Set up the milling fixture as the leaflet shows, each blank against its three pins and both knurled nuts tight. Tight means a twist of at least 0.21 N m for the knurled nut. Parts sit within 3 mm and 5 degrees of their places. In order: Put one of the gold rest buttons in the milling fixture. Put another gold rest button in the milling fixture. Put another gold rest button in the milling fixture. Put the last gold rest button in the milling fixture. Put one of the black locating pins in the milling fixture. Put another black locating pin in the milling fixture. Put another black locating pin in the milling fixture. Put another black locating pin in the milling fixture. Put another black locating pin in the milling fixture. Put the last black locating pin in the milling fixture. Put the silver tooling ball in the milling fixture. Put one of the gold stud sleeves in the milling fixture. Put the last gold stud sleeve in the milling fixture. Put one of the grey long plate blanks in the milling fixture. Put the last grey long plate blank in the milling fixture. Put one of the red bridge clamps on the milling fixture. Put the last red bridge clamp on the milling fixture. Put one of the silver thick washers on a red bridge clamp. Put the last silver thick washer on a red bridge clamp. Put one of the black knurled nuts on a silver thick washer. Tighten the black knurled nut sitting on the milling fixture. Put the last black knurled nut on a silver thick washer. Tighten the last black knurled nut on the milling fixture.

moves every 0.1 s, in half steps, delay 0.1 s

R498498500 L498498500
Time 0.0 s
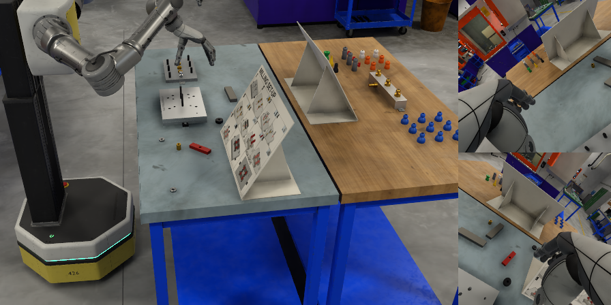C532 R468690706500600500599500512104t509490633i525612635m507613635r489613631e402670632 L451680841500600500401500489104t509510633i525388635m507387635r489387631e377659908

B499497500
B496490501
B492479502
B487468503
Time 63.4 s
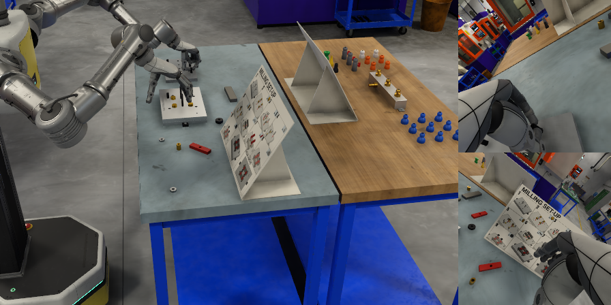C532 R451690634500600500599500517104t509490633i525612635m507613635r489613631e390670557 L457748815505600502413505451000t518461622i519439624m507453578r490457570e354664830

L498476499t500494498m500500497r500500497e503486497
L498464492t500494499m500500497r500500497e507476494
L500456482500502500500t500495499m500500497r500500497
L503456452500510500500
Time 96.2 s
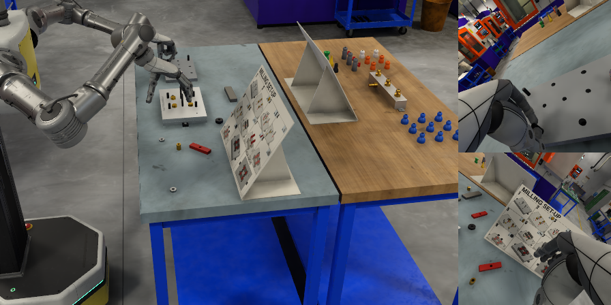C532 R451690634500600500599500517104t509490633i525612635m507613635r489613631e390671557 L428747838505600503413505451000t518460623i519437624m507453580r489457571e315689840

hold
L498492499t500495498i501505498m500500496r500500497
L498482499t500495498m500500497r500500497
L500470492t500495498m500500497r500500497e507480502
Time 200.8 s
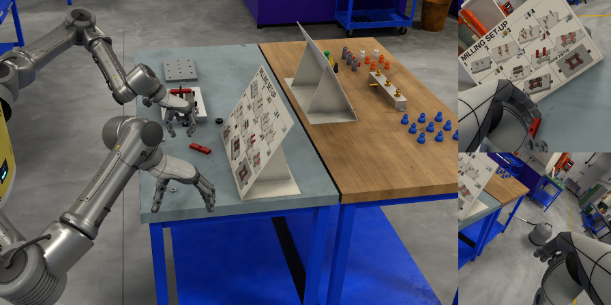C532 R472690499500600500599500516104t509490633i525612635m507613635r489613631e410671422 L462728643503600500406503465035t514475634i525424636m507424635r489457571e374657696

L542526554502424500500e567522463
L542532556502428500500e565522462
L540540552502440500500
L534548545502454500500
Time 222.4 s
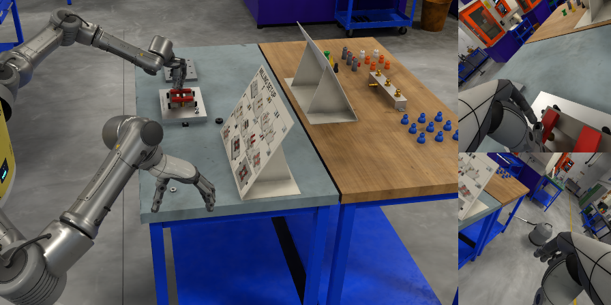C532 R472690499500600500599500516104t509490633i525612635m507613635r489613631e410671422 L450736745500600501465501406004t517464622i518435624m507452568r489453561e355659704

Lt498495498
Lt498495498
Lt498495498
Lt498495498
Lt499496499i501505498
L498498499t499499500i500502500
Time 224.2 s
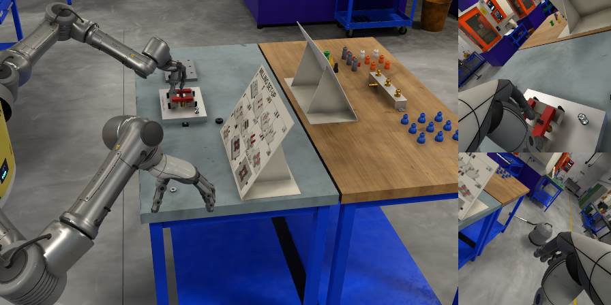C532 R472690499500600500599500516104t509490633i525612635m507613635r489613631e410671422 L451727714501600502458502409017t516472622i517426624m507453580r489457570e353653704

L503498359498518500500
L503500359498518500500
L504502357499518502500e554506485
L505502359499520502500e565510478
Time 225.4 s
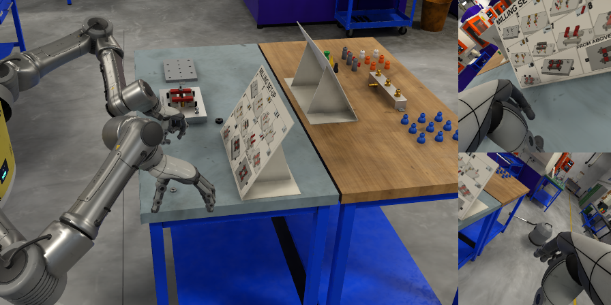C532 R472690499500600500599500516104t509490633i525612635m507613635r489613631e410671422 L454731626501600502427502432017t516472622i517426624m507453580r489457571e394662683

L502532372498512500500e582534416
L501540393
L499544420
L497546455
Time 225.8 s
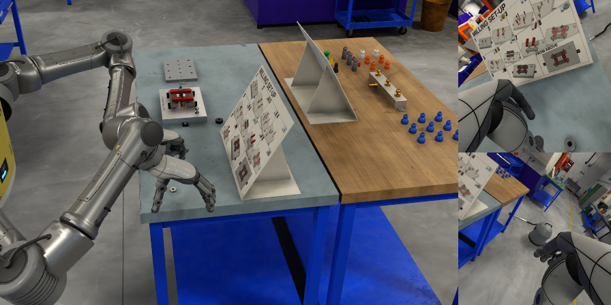C532 R472690499500600500599500516104t509490633i525612635m507613635r489613631e410671422 L455739601501600501423502437017t516472622i517426624m507453580r489457571e409670666

L498540484
L498524499
hold
L496500501500502500500
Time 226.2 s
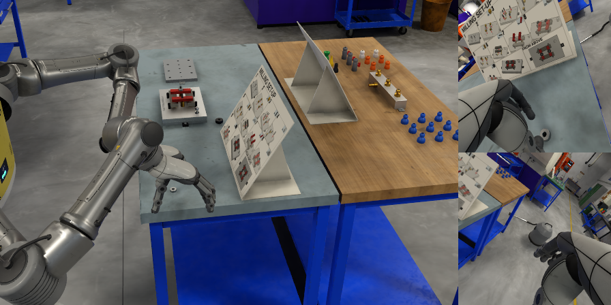C532 R472690499500600500599500516104t509490633i525612635m507613635r489613631e410671422 L455746597501600501423501436017t516472622i517426624m507453580r489457571e410675664

hold
hold
L499498502
hold
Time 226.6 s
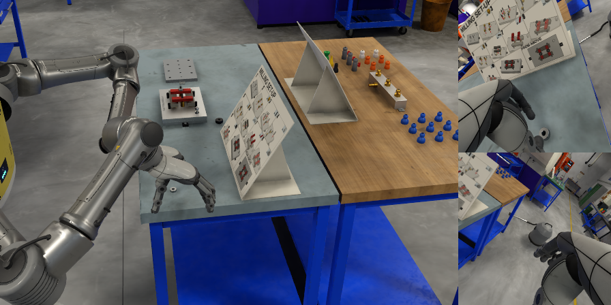C532 R472690499500600500599500516104t509490633i525612635m507613635r489613631e410671422 L455746597501600501422501437017t516472622i517426624m507453580r489457571e410675664

L499498504
L499500506
hold
hold
L496498501
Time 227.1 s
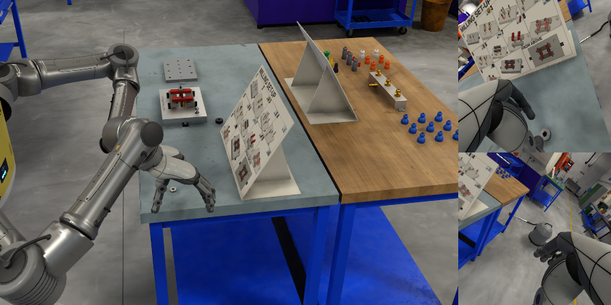C532 R472690499500600500599500516104t509490633i525612635m507613635r489613631e410671422 L455746598501600501422501437017t516472622i517426624m507453580r489457571e410675664

hold
L496502501
L497512503
L497522503
L497528503e500514500
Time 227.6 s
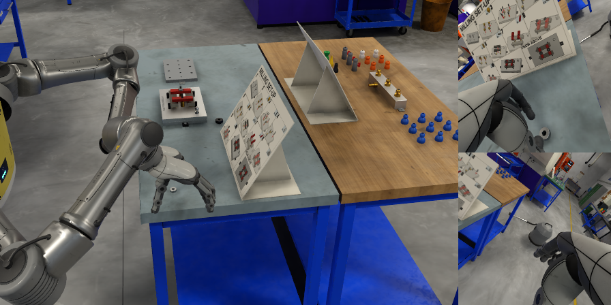C532 R472690499500600500599500516104t509490633i525612635m507613635r489613631e410671422 L454748598501600501422501437017t516472622i517426624m507453580r489457571e410676664

L498526500e501512498
L498520500
L496512501
hold
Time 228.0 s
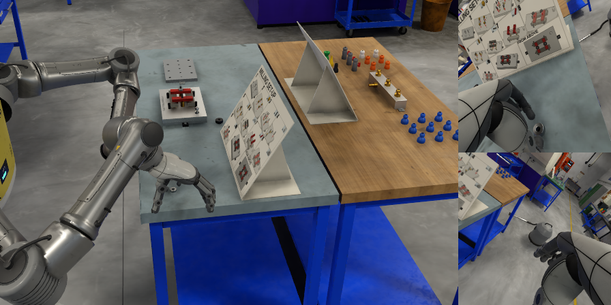C532 R472690499500600500599500516104t509490633i525612635m507613635r489613631e410671422 L454753598501600501422501437017t516472622i517426624m507453580r489457571e410679664

L499498502
hold
hold
Lt501497500i501504500
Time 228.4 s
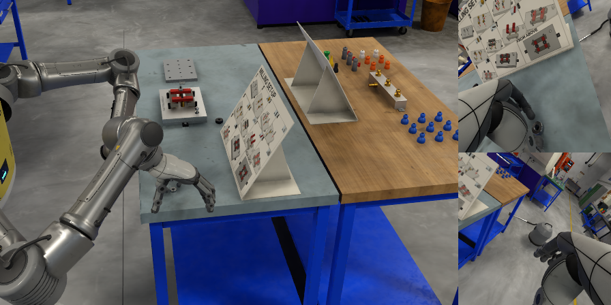C532 R472690499500600500599500516104t509490633i525612635m507613635r489613631e410671422 L454753598501600501422501437017t516472622i517426624m507453580r489457571e410679664

Lt501495500i501506500
L499500502t501495500i501506500
Lt501495500i501506500
Lt501495500i501506500
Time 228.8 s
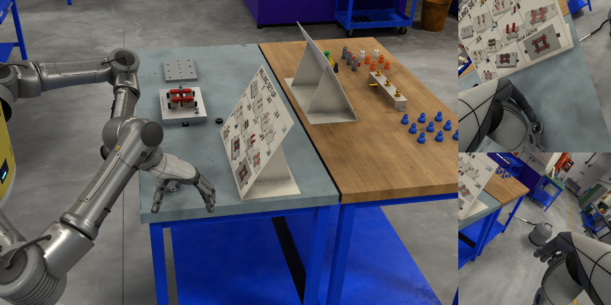C532 R472690499500600500599500516104t509490633i525612635m507613635r489613631e410671422 L455754598501600501422501437008t517467622i519432624m507453580r489457571e410679664

Lt501495500i500506500
L498498500t500499500i500502499
Lt500495498i500505497m500500499r500500498
Lt500495498i501505497m500500497r500500497
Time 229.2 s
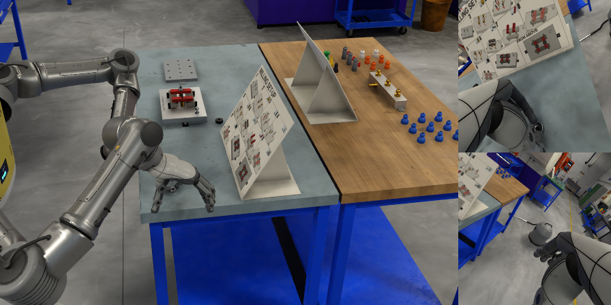C532 R472690499500600500599500516104t509490633i525612635m507613635r489613631e410671422 L455753598501600501422501437004t517465622i519436624m507453580r489457571e410679664

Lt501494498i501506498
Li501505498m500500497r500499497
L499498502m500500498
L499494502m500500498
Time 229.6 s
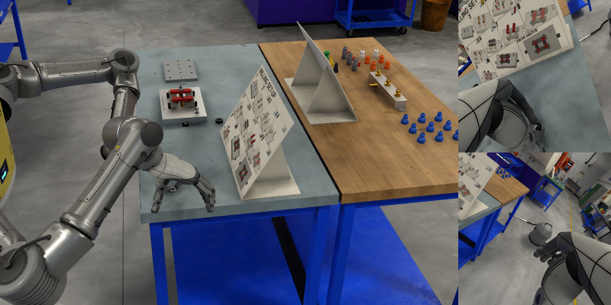C532 R472690499500600500599500516104t509490633i525612635m507613635r489613631e410671422 L455753598501600501422501437004t517465622i519436624m507453576r489456567e410679664

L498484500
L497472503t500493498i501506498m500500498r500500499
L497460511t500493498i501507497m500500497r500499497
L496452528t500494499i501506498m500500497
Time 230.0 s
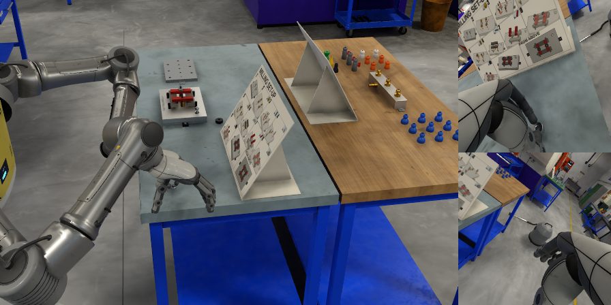C532 R472690499500600500599500516104t509490633i525612635m507613635r489613631e410671422 L455748599501600501422501437004t517464622i519436624m507453573r489455566e409676665

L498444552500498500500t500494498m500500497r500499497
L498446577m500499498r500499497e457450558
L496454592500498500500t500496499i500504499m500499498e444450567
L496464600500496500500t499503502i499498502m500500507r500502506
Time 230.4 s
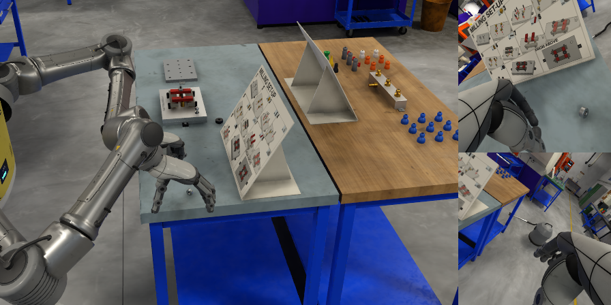C532 R472690499500600500599500516104t509490633i525612635m507613635r489613631e410671422 L454738613501600501423501436000t518458620i520442622m507452570r489454562e401666677

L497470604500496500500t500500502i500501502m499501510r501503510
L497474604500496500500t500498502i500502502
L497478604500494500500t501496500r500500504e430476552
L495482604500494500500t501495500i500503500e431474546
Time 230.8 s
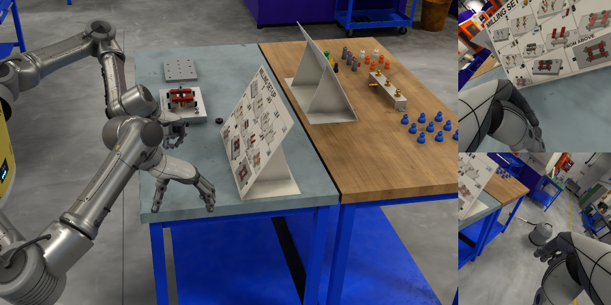C532 R472690499500600500599500516104t509490633i525612635m507613635r489613631e410671422 L454732635501600501425501434000t518457623i519443625m506454579r490457571e385661690

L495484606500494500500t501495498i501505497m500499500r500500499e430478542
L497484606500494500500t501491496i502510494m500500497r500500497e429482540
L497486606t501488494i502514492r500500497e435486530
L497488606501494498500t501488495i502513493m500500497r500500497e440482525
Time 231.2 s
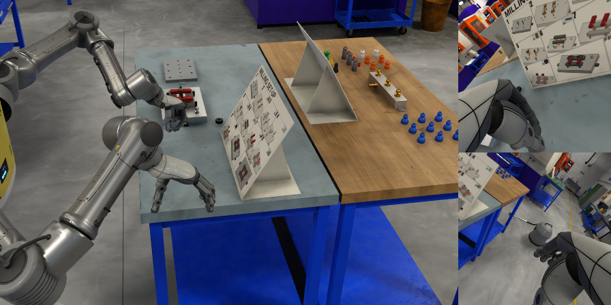C532 R472690499500600500599500516104t509490633i525612635m507613635r489613631e410671422 L454729657500600500428501431000t519455622i521445624m506453577r489456569e370656698

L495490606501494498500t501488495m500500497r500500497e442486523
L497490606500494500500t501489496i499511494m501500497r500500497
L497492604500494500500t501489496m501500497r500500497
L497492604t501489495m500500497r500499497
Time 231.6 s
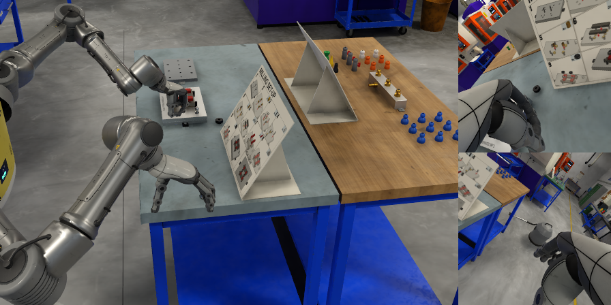C532 R472690499500600500599500516104t509490633i525612635m507613635r489613631e410671422 L453728679500600500431501428000t519455622i520445624m507453574r489456565e358654702

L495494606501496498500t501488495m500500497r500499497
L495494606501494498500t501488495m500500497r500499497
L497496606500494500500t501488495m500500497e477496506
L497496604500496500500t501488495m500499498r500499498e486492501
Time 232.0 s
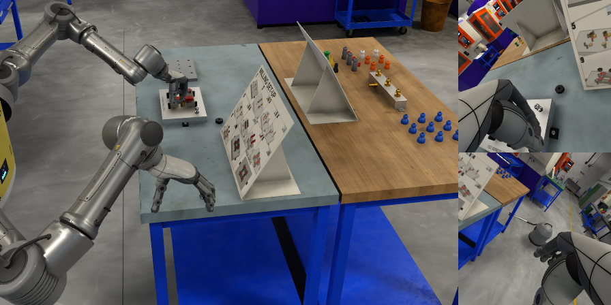C532 R471690499500600500599500516104t509490633i525612635m507613635r489613631e410671422 L453727702500600500433500426000t519455622i520445624m507453570r489455562e351653704

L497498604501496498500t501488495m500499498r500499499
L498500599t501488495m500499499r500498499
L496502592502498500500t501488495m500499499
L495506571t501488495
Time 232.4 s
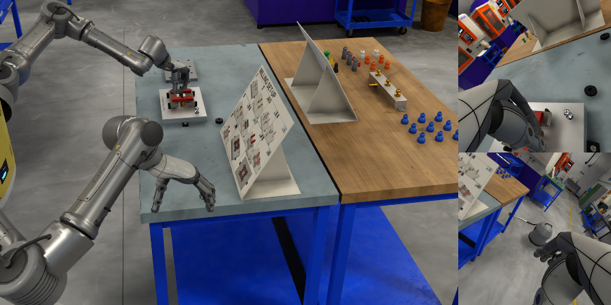C532 R472690499500600500599500516104t509490633i525612635m507613635r489613631e410671422 L453728723501600500434501425000t519455622i520445624m507452568r489453560e348653705

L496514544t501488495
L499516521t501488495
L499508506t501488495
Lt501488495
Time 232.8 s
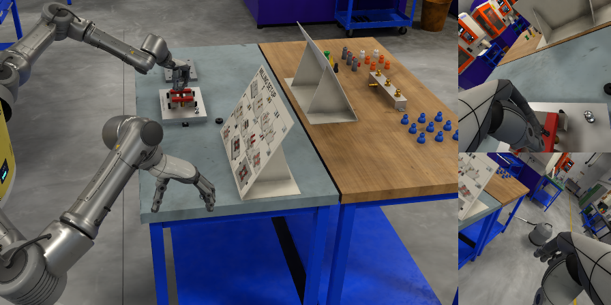C532 R472690499500600500599500516104t509490633i525612635m507613635r489613631e410671422 L453731729501600501435501424000t519455622i520445624m507451568r489453560e349654705

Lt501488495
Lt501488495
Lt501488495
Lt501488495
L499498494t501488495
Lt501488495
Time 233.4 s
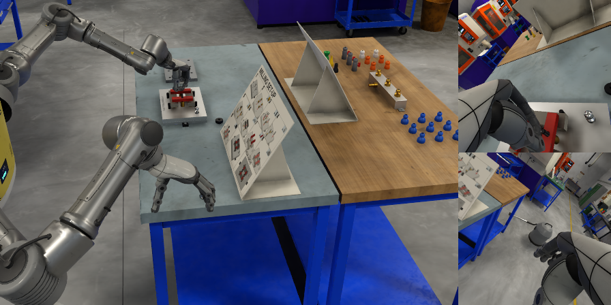C532 R472690499500600500599500516104t509490633i525612635m507613635r489613631e410671422 L453731729501600501435501424000t519455622i520445624m507451568r489453560e349654705

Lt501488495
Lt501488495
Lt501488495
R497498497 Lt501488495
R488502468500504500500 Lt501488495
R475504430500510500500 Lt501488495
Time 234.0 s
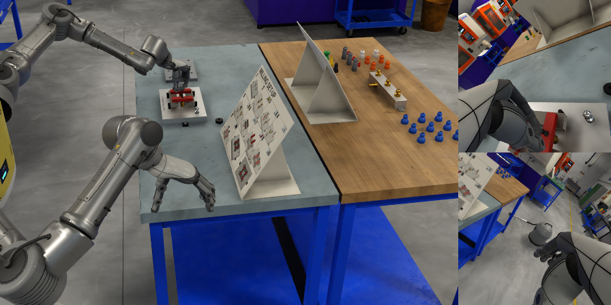C532 R471690497500600500599500515104t509490633i525612635m507613635r489613631e408671421 L453731729501600501435501424000t519455622i520445624m507451568r489453560e349654705

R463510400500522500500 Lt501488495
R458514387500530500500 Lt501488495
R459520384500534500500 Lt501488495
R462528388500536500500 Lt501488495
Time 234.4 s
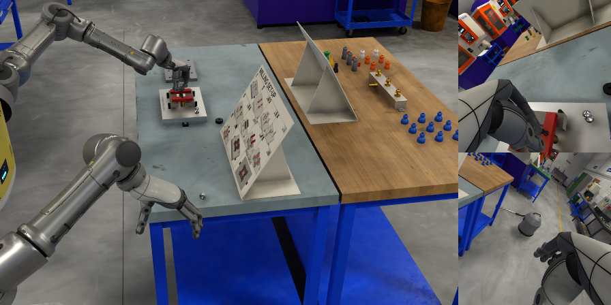C532 R463694475501600500600499496104t509490633i525612635m507613635r489613631e386662408 L453730728501600501435501424000t519455622i520445624m507451568r489453560e349654705

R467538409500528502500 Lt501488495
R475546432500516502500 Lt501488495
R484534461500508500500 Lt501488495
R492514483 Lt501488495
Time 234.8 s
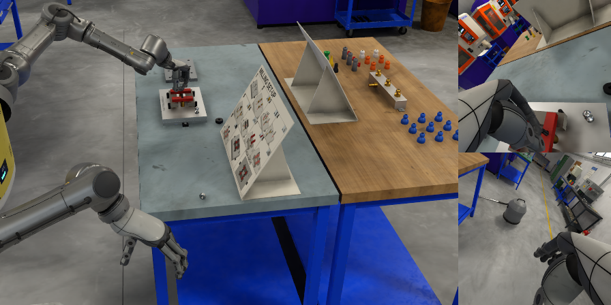C532 R458702461500600500598500482104t509490633i525612635m506613635r489613631e369648405 L453730729501600501435501424000t519455622i520445624m507451568r489453560e349654705

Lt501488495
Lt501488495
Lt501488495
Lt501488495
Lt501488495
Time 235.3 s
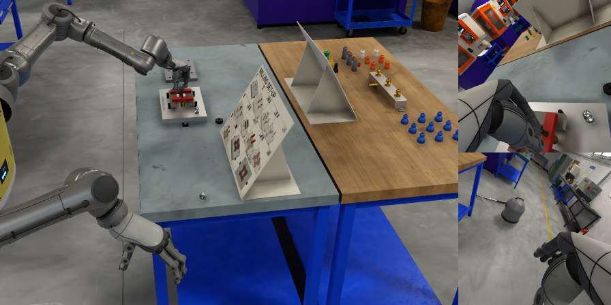C532 R458702460500600500598500481104t509490633i525612635m506613635r489613631e369647405 L453731729501600501435501424000t519455622i520445624m507451568r489453560e349654705

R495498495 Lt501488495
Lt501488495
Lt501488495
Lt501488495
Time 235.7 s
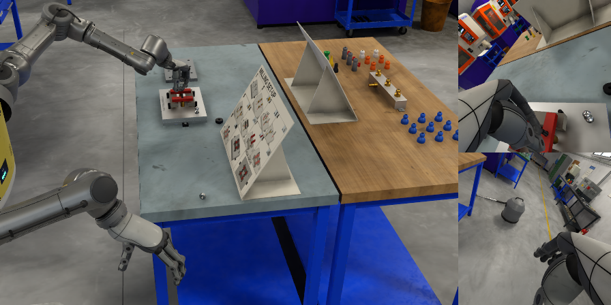C532 R458702460500600500598500481104t509490633i525612635m506613635r489613631e368646405 L453731729501600501435501424000t519455622i520445624m507451568r489453560e349654705

Lt501488495
L498494499t501489495i502511493
L498486499t500496498i501503496m500500502r500501503
L499478494t498509500i498490499m500502508r500501505
L502482475t497517501i495482500m499500509r500504508
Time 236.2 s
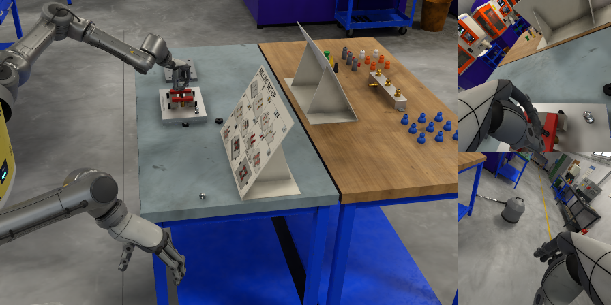C532 R458702460500600500598500481104t509490633i525612635m506613635r489613631e368646405 L453728728501600501435501424000t519456621i521443623m507452571r489454563e348654705

L507490451i497483501m499500507r500503508
L513498421500498500500t498510500m500500506r500501505e521496495
L518500397500496500500m500500502r500500503
L521500377500494500500m500500502
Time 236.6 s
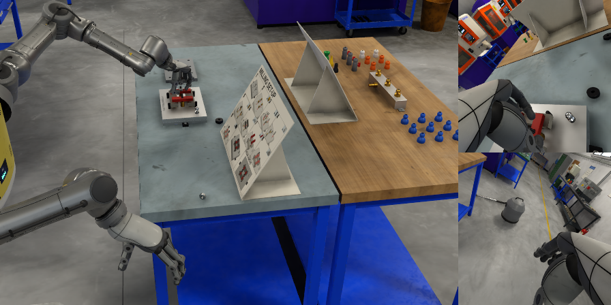C532 R458702460500600500598500481104t509490633i525612635m506613635r489613631e368646405 L456728713501600501436502423017t516472622i518426624m507453579r489457571e352653704

L523502367500492500500m500500501
L524502362500490500500
L524504362500490500500e584512471
L522504363500488500500e592512463
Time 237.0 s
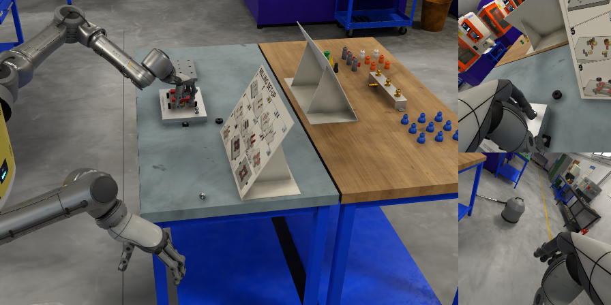C532 R458702460500600500598500481104t509490633i525612635m506613635r489613631e368646405 L461728685502600502441503419017t516473622i518426624m507453580r489457571e365656700

L524504362500488500500e596512456
L523506360500488500500e602518446
L524506362500486502500e604520437
L522506365500486502500e604520427
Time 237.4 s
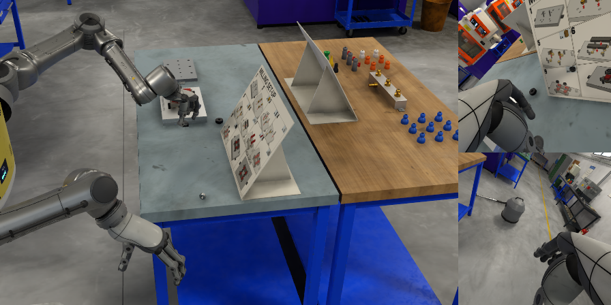C532 R458702460500600500598500481104t509490633i525612635m506613635r489613631e368646405 L466730657502600503449503414017t516473622i518426624m507453580r489457571e385659690

L522508363502488500500e601520418
L522508363502488500500e597520408
L522510365502488500500e591522401
L522510365500488500500e585520393
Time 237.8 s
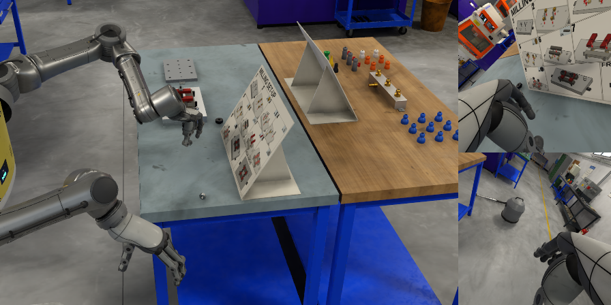C532 R458702460500600500598500481104t509490633i525612635m506613635r489613631e368646405 L471732628502600504457505410017t516473622i518426624m507453580r489457571e405663671

L522514365500490500500e579498378
L521520367500492500500e569502376
Re507518496 L521518373500494500500e555496371
L517522393500496500500e542494387
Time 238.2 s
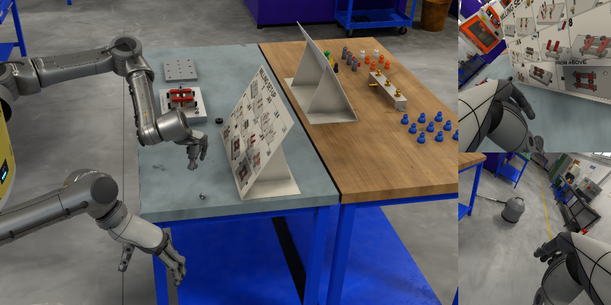C532 R458702459500600500598500481104t509490633i525612635m506613635r489613631e368645405 L476735600502600505463505407017t516473622i518426624m507453580r489457571e420663646

L513530417e529512408
L507532451e516526447
L502534481e508530475
Re503506497 L500522498e503518489
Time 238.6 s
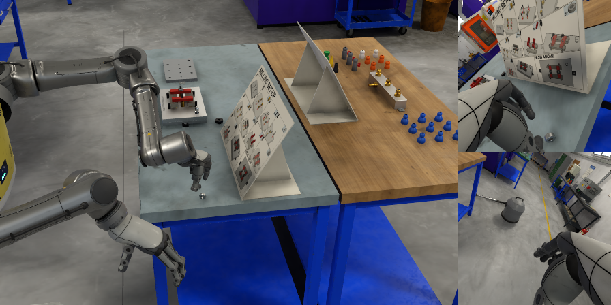C532 R458702459500600500598500481104t509490633i525612635m506613635r489613631e368646405 L479742587501600505464505407017t516473622i518426624m507453580r489457571e424666633

hold
L496498501500500498500
hold
hold
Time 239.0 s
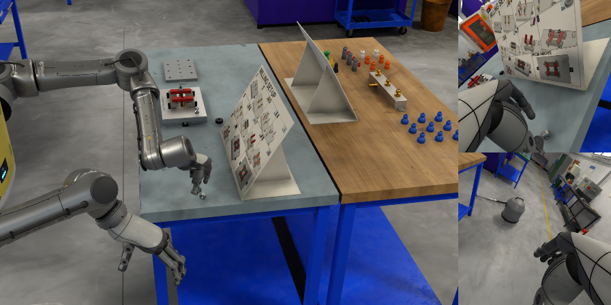C532 R458702459500600500598500481104t509490633i525612635m506613635r489613631e368646405 L478743587502600505464505407017t516473622i518426624m507453580r489457571e424667633

hold
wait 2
L497498505
hold
hold
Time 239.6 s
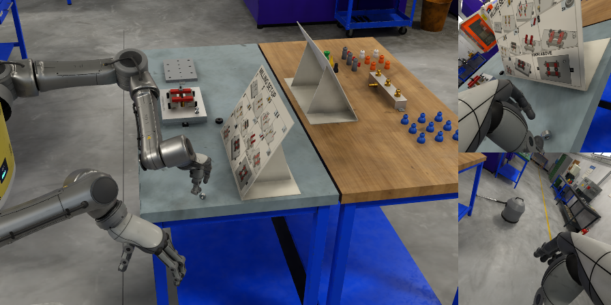C532 R458702460500600500598500481104t509490633i525612635m506613635r489613631e368646405 L478743588502600505464505407017t516473622i518426624m507453580r489457571e424667633

hold
L502516508
L503530514
L503534512
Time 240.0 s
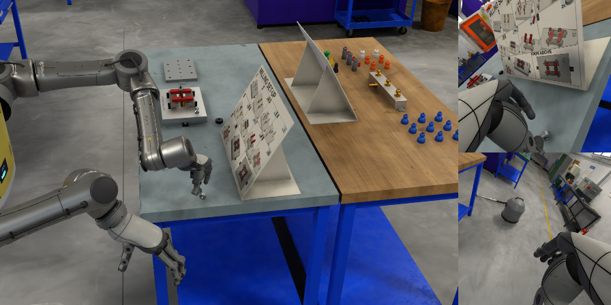C532 R458702459500600500598500481104t509490633i525612635m506613635r489613631e368646405 L479747589502600505464505407017t516473622i518426624m507453580r489457571e423669634

L499528506
L499520504
L499512504
L500504508
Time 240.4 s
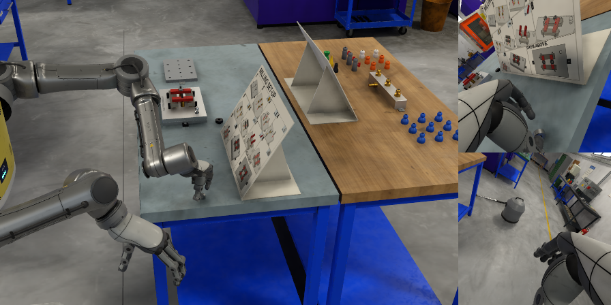C532 R458702460500600500598500481104t509490633i525612635m506613635r489613631e368646405 L480752590502600505464505407017t516473622i518426624m507453580r489457571e423672633

L501500512
L501498514
L501500514
L501498512
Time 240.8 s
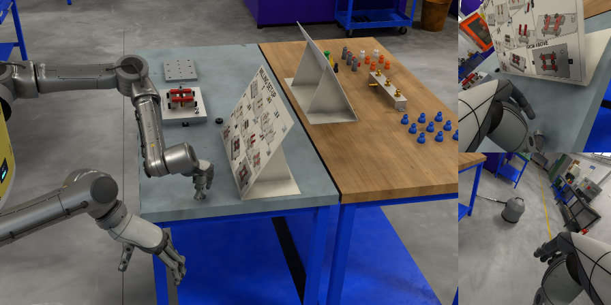C532 R458702460500600500598500481104t509490633i525612635m506613635r489613631e368646405 L480752592502600505464505407017t516473622i518426624m507453580r489457571e423672635

L502498510
L502498510
L500496508
L497490505
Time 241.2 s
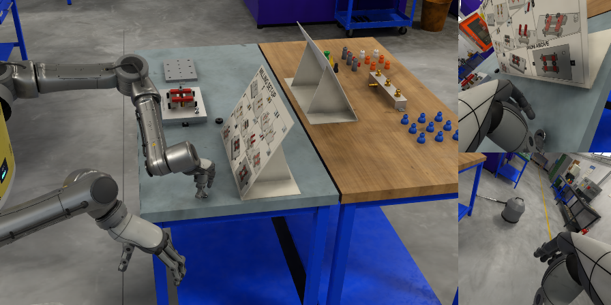C532 R458702460500600500598500481104t509490633i525612635m506613635r489613631e368646405 L481752594502600505464505407017t516473622i518426624m507453580r489457571e423672636

L496484501
L495478495e504484491
L494474491
L493476489
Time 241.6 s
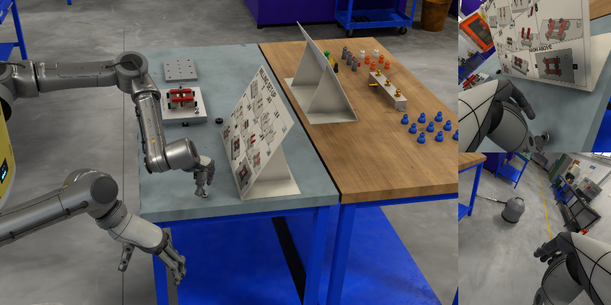C532 R458702460500600500598500481104t509490633i525612635m506613635r489613631e368646405 L481748593502600505464505407017t516473622i518426624m507453580r489457571e423669636

L494482491
hold
L498496500
hold
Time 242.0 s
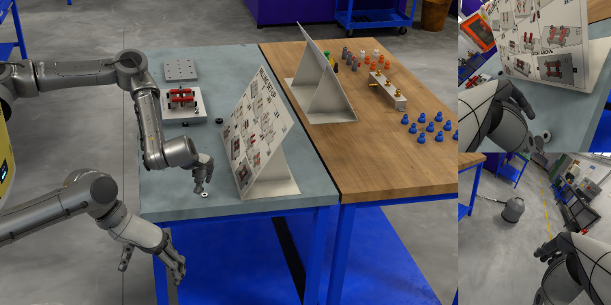C532 R458702460500600500598500481104t509490633i525612635m506613635r489613631e368646405 L480746591502600505464505407017t516473622i518426624m507453580r489457571e423668635

hold
L496508501496500501500
L494520499493500504500
L496528501493500504500
L496528501
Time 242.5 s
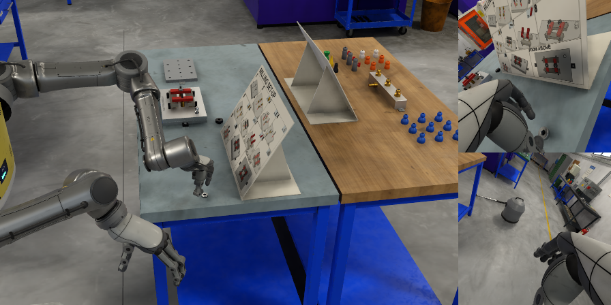C532 R458702460500600500598500481104t509490633i525612635m506613635r489613631e368646405 L480750591500600501464501407017t516473622i518426624m507453580r489457571e423670636

L498522500
L496514501
L497506503
hold
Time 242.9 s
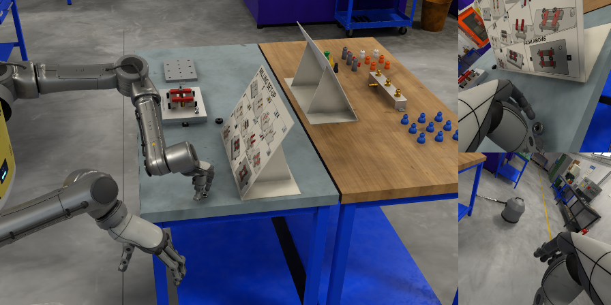C532 R458702460500600500598500481104t509490633i525612635m506613635r489613631e368646405 L480753591500600501464501407017t516473622i518426624m507453580r489457571e423673636

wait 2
Lt500499500i500502500
L498498500t501495500i500505500
Li500505500
Lt501496500i501505500
